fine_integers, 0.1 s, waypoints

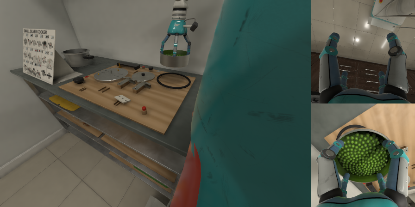R 316 -605 179, 1 0 -100, 94 34 1, 113, tips 0 -63 124, 63 0 124, 0 63 124, -63 0 124. L 299 297 163, 0 0 -100, -50 -87 0, 126, tips 0 73 123, 73 0 123, 0 -73 123, -73 0 123. Base. Head -60 38. Camera 119 -75 296, 39 -68 -62, -87 -50 0
31559,-60476,17879,18064,25630,60,11256,0,-6280,12372,6331,0,12358,0,6316,12370,-6260,0,12354,29898,29735,16287,-30322,8113,-2,12610,0,7271,12312,7278,0,12309,0,-7279,12309,-7277,0,12310,0,0,0,-10464,6624

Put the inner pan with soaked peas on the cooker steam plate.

31571,-60476,17951,18064,25632,50,12610,0,-7179,12112,8253,0,11590,0,7882,11792,-7410,0,11978,29874,29762,16281,-30327,8113,-37,12610,0,7274,12311,7281,0,12308,0,-7281,12308,-7279,0,12308,1250,2,-5,-10435,6627
